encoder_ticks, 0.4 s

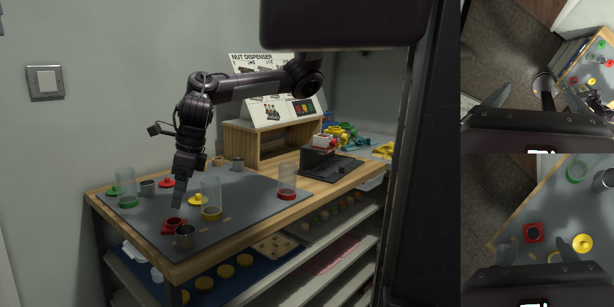R joints 12 36 -44 106 -63 -60 93, 382 -118 94, 23 7 -97, 33 -94 1, 77. L joints 128 34 -119 91 -84 30 141, 520 203 458, 0 0 -100, 0 -100 0, 110. Torso joints 939. Base. Camera 27 487 411, 33 -90 -30, -94 -34 -1
2183,2455,1547,3260,1332,1363,3102,77,3499,2436,697,3087,1095,2389,3653,110,939,0,0,2048

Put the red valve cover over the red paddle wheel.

2203,2447,1492,3204,1445,1394,2991,77,3499,2436,697,3086,1095,2390,3652,110,939,0,0,2048
